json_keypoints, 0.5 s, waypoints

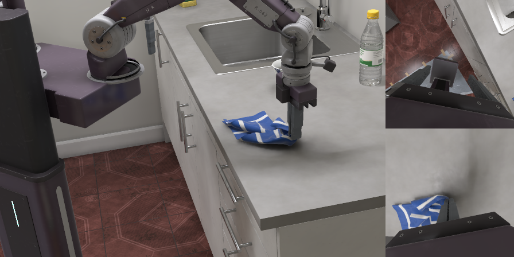R 187 -626 41, 5 6 -100, -57 -82 -8, 2. L 343 -24 128, 0 0 -100, 0 -100 0, 110. Camera -1067 -1239 787, 72 53 -46, 55 -83 -9
{"right": {"points": [181.4, -633.4, 160.8, 193.3, -617.3, 42.0, 180.8, -635.3, 40.3]}, "left": {"points": [343.3, -23.8, 247.9, 343.1, -88.6, 127.8, 343.1, 41.4, 128.0]}}

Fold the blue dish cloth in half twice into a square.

{"right": {"points": [187.3, -645.3, 144.0, 194.0, -637.0, 24.1, 181.2, -652.3, 24.0]}, "left": {"points": [343.3, -23.7, 247.9, 343.2, -88.5, 127.8, 343.2, 41.5, 127.9]}}
